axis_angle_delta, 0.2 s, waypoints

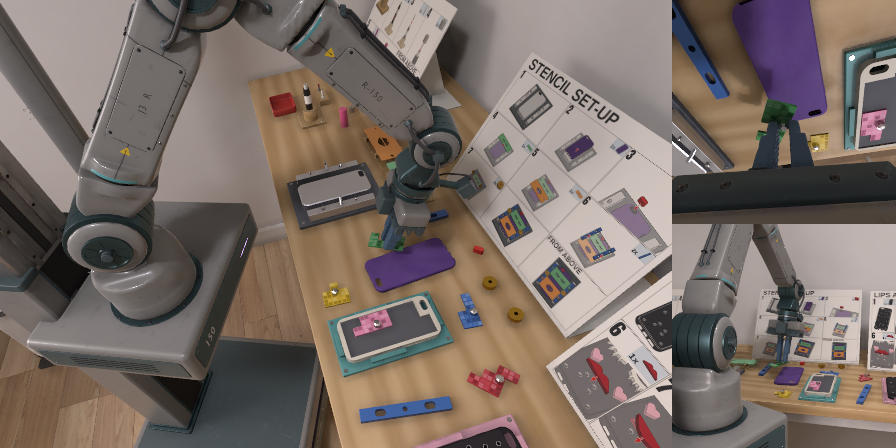R 467 124 75, -29 -5 -96, 24 -97 -2, 11. Camera 504 -362 644, -18 66 -73, 98 14 -11

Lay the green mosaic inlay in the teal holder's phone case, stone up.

position: -1.3 -4.4 0.0; rotation: -0.01 -0.03 -1.00 17.1; gripper: 0.0
